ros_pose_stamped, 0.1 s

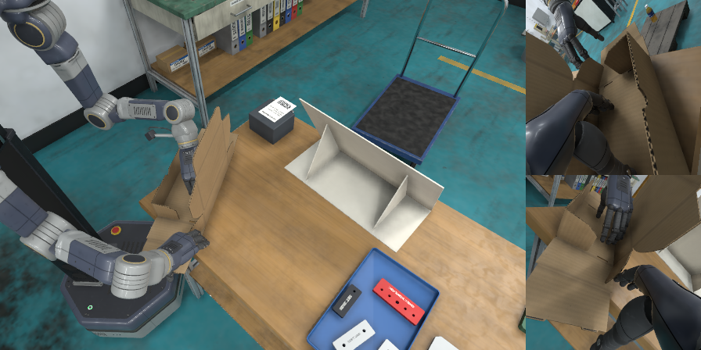R 445 -226 882, 3 8 -100, 42 90 8, 96, tips 15 -12 123, 21 106 124, 4 106 125, -13 106 121, -28 104 102. L 447 17 865, 18 0 -98, -14 99 -3, 96, tips 16 12 122, 21 -100 126, 4 -106 125, -13 -107 122, -28 -103 103. Base. Camera 667 -589 1708, -2 61 -79, 100 3 0
right_pose: {position: {x: 0.4454, y: -0.2264, z: 0.8820}, orientation: {x: 0.214, y: 0.976, z: 0.042, w: 0.008}}
right_gripper: {position: 0.0960}
right_thumb: {thumb_x: 0.0151, thumb_y: -0.0123, thumb_z: 0.1230}
right_index: {index_x: 0.0210, index_y: 0.1059, index_z: 0.1241}
right_middle: {middle_x: 0.0044, middle_y: 0.1060, middle_z: 0.1250}
right_ring: {ring_x: -0.0128, ring_y: 0.1064, ring_z: 0.1213}
right_little: {little_x: -0.0280, little_y: 0.1045, little_z: 0.1022}
left_pose: {position: {x: 0.4468, y: 0.0169, z: 0.8653}, orientation: {x: -0.073, y: 0.993, z: -0.006, w: 0.091}}
left_gripper: {position: 0.0960}
left_thumb: {thumb_x: 0.0157, thumb_y: 0.0119, thumb_z: 0.1221}
left_index: {index_x: 0.0206, index_y: -0.0998, index_z: 0.1257}
left_middle: {middle_x: 0.0042, middle_y: -0.1064, middle_z: 0.1252}
left_ring: {ring_x: -0.0128, ring_y: -0.1071, ring_z: 0.1220}
left_little: {little_x: -0.0278, little_y: -0.1035, little_z: 0.1027}
base: {forward: 0.0000, left: 0.0000, turn_left: 0.000}

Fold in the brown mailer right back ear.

right_pose: {position: {x: 0.4311, y: -0.2189, z: 0.8819}, orientation: {x: 0.244, y: 0.969, z: 0.036, w: 0.010}}
right_thumb: {thumb_x: 0.0149, thumb_y: -0.0119, thumb_z: 0.1231}
right_index: {index_x: 0.0211, index_y: 0.1060, index_z: 0.1245}
right_middle: {middle_x: 0.0044, middle_y: 0.1058, middle_z: 0.1251}
right_ring: {ring_x: -0.0130, ring_y: 0.1072, ring_z: 0.1219}
right_little: {little_x: -0.0286, little_y: 0.1040, little_z: 0.1024}
left_pose: {position: {x: 0.4468, y: 0.0184, z: 0.8569}, orientation: {x: -0.073, y: 0.993, z: -0.002, w: 0.088}}
left_gripper: {position: 0.0850}
left_thumb: {thumb_x: 0.0161, thumb_y: 0.0081, thumb_z: 0.1229}
left_index: {index_x: 0.0209, index_y: -0.0921, index_z: 0.1272}
left_middle: {middle_x: 0.0042, middle_y: -0.1065, middle_z: 0.1251}
left_ring: {ring_x: -0.0129, ring_y: -0.1070, ring_z: 0.1220}
left_little: {little_x: -0.0283, little_y: -0.1048, little_z: 0.1019}
base: {forward: 0.0001, left: -0.0001, turn_left: 0.000}
